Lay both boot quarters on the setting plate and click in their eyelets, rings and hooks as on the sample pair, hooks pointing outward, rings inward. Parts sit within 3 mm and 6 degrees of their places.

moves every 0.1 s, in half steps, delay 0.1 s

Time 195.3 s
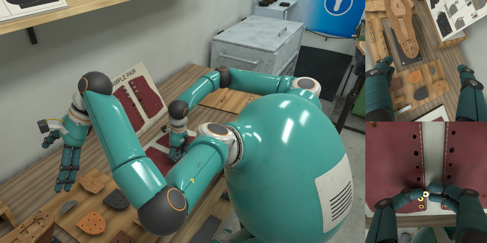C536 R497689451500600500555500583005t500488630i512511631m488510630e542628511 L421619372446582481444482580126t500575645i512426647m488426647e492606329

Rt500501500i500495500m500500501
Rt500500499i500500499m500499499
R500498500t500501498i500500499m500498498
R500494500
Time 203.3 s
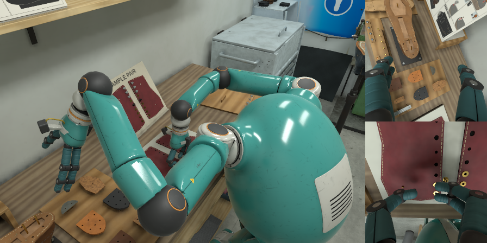C536 R497684441495600494556507583030t500475629i512523631m488523630e540627508 L421619372446582481444481580126t500575645i512426647m488426647e492606329

R514504523
R513506520
R512508516
R507510510
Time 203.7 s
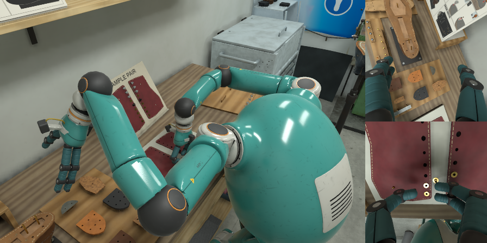C536 R500685446495600494556508583030t500475629i512523631m488523630e543627514 L421619372446582481444481581126t500575645i512426647m488426647e492606329

R505510506
hold
R500502500
hold
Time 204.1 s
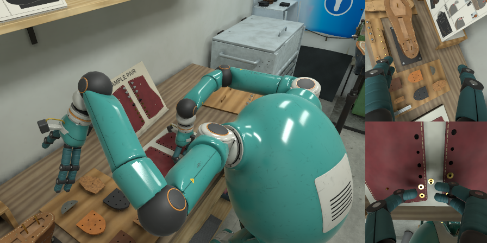C536 R501687447495600494555507583030t500475629i512523631m488523630e544628514 L421619372446582481444481580126t500575645i512426647m488426647e492606329

hold
R500500500
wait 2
R500506500
R500512500
R500514500
R500512500
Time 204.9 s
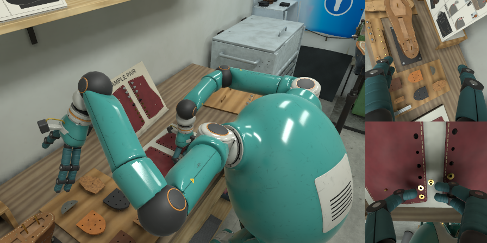C536 R501688447496600494556507583030t500475629i512523631m488523630e544629514 L421619372446582481444482580126t500575645i512426647m488426647e492606329

hold
hold
R499502498
R497502495
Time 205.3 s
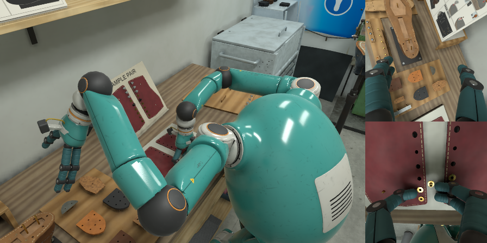C536 R501690447495600494556507583030t500475629i512523631m488523630e543630514 L421619372446582481444482580126t500575645i512426647m488426647e492606329

R496500493
R495498494
R497498495
R499498498
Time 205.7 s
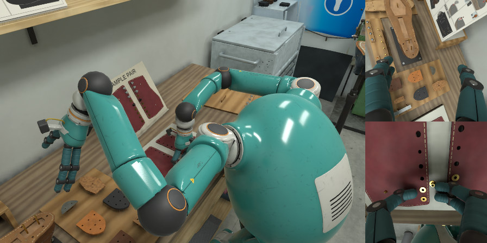C536 R500690446495600494556507583030t500475629i512523631m488523630e543630513 L421619372446582481444482580126t500575645i512426647m488426647e492606329

R499496498
R499496498
R497496497
R497496497
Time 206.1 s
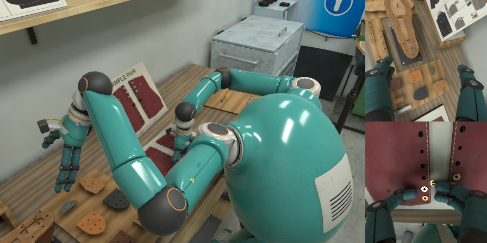C536 R500689446495600494555507583030t500475629i512523631m488523630e543629512 L421619372446582481444482580126t500575645i512426647m488426647e492606329

R497496495
R497496495
R497496495
R496498493
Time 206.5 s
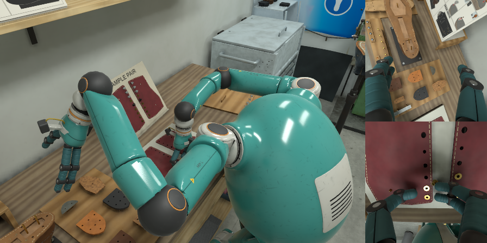C536 R500688445495600494556507583030t500475629i512523631m488523630e542629512 L421619372446582481444482580126t500575645i512426647m488426647e492606329

R496498493
R497498495
R497500495
R495500494
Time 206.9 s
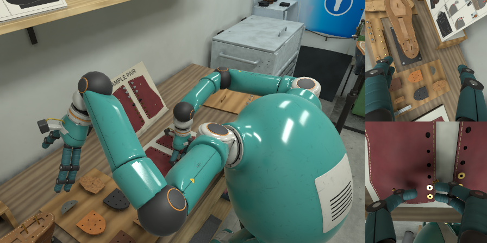C536 R499688444495600494555507583030t500475629i512523631m488523630e541629510 L421619372446582481444482580126t500575645i512426647m488426647e492606329

hold
hold
hold
R500500500
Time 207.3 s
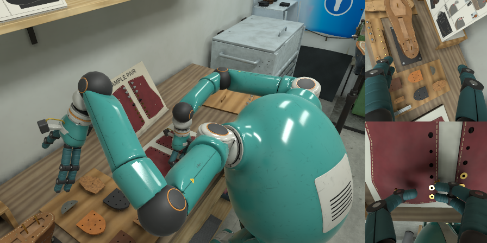C536 R498688443495600494555507583030t500475629i512523630m488523630e541629509 L421619372446582481444482580126t500575645i512426647m488426647e492606329

R501498498
R501496498
R500496500
R499494502
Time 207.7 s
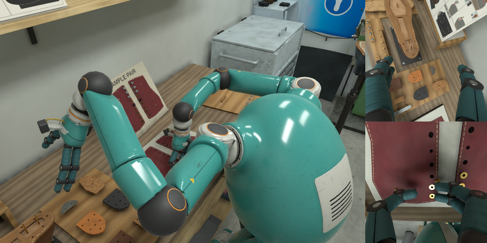C536 R498687443495600494556507583030t500475629i512523630m488523630e541628509 L421619372446582481444482580126t500575645i512426647m488426647e492606329

R501490502
R503488505
R504490507
R504492507
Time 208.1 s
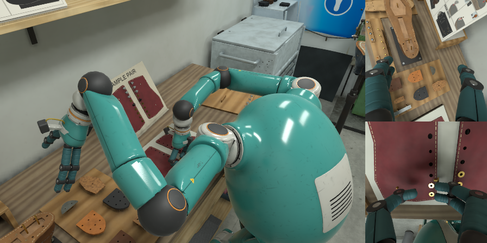C536 R499686443495600494556508583030t500475629i512523630m488523630e541627510 L421619372446582481444481580126t500575645i512426647m488426647e492606329

R503496505
R501498502
hold
hold
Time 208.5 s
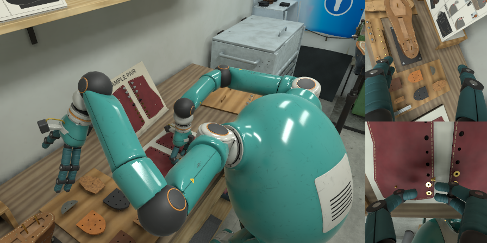C536 R499684444495600494556507583030t500475629i512523630m488523630e542627511 L421619372446582481444481580126t500575645i512426647m488426647e492606329

R499504502
R501506504
R500510506
R501510504
R501512502
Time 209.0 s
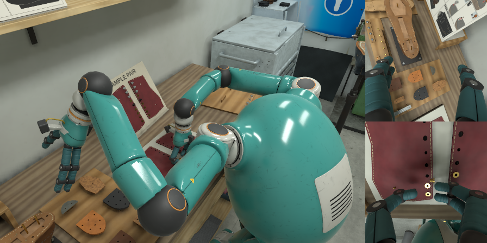C536 R499686445495600494555507583030t500475629i512523630m488523630e542627512 L421619372446582481444481580126t500575645i512426647m488426647e492606329

R502512501
R500510500
R501508498
R499506498
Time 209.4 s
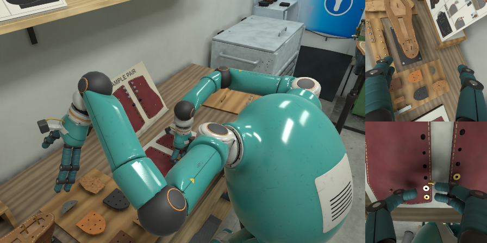C536 R499688445495600494556507583030t500475629i512523630m488523630e542629512 L421619372446582481444482580126t500575645i512426647m488426647e492606329

R497502497
R497500497
R497498497
R497496495
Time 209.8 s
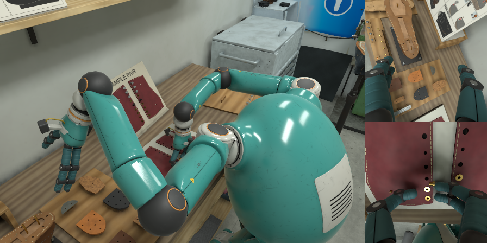C536 R499689445496600494556507583030t500475629i512523630m488523630e542629511 L421619372446582481444482580126t500575645i512426647m488426647e492606329

R497496495
R495496494
R495498494
R497498495
